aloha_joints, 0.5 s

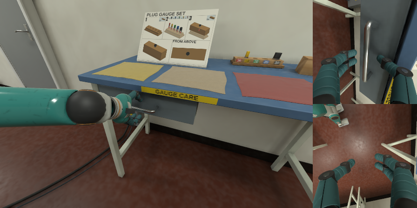R joints 77 128 -71 127 110 -74 35, 279 -460 1005, 2 0 -100, 96 -28 2, 46, tips 0 -32 145, 12 31 147, -12 31 146. L joints 33 52 -51 110 -9 -56 -102, 538 235 771, 84 -1 -54, 54 -2 84, 47, tips 0 37 146, 12 -27 147, -12 -27 146. Torso joints 465. Base. Head 20 31. Camera 192 31 1035, 80 29 -52, 34 -94 0
[0.584, 0.910, -0.887, 1.918, -0.152, -0.983, -1.788, 0.37, 0.000, 0.037, 0.146, 0.012, -0.027, 0.147, -0.012, -0.027, 0.146, 1.338, 2.228, -1.232, 2.225, 1.921, -1.291, 0.610, 0.37, 0.000, -0.032, 0.145, 0.012, 0.031, 0.147, -0.012, 0.031, 0.146, 0.465, 0.000, 0.000, 0.000, 0.351, 0.548]

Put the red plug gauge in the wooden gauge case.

[0.525, 0.970, -0.876, 2.086, -0.165, -1.077, -1.779, 0.30, 0.000, 0.029, 0.145, 0.012, -0.026, 0.147, -0.012, -0.026, 0.147, 1.338, 2.229, -1.231, 2.225, 1.921, -1.291, 0.609, 0.37, 0.000, -0.032, 0.145, 0.012, 0.031, 0.147, -0.012, 0.031, 0.146, 0.465, 0.000, 0.000, 0.000, 0.350, 0.548]
